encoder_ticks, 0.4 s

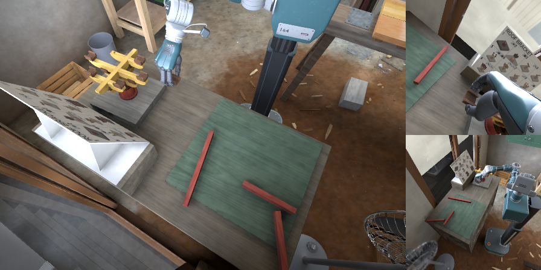R joints 77 95 -68 127 70 -69 44, 455 -382 1090, 1 0 -100, 99 -13 1, 29, tips 15 24 124, 23 68 125, 6 68 125, -10 43 56, -22 42 51. Torso joints 745. Base. Camera 945 -80 1707, -44 -17 -88, -35 94 0
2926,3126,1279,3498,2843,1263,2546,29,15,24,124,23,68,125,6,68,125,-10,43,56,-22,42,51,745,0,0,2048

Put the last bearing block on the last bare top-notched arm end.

2949,3247,1284,3344,3010,1320,2258,14,16,36,122,23,62,124,7,62,124,-10,43,56,-22,42,51,746,0,0,2048
